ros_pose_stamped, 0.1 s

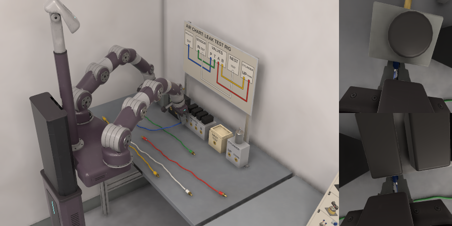R 597 80 48, 24 0 -97, 0 -100 0, 13. L 594 354 47, 23 0 -97, 0 -100 0, 13. Base. Camera -612 -1554 1438, 47 69 -55, 83 -56 0
right_pose: {position: {x: 0.5970, y: 0.0804, z: 0.0476}, orientation: {x: 0.993, y: 0.000, z: 0.119, w: 0.002}}
right_gripper: {position: 0.0130}
left_pose: {position: {x: 0.5942, y: 0.3541, z: 0.0470}, orientation: {x: -0.993, y: -0.001, z: -0.117, w: 0.001}}
left_gripper: {position: 0.0129}
base: {forward: 0.0000, left: 0.0000, turn_left: 0.000}

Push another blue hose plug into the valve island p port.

right_pose: {position: {x: 0.6083, y: 0.0801, z: 0.0499}, orientation: {x: 0.991, y: -0.001, z: 0.134, w: 0.000}}
right_gripper: {position: 0.0000}
left_pose: {position: {x: 0.6029, y: 0.3540, z: 0.0501}, orientation: {x: -0.992, y: 0.000, z: -0.129, w: 0.002}}
left_gripper: {position: 0.0002}
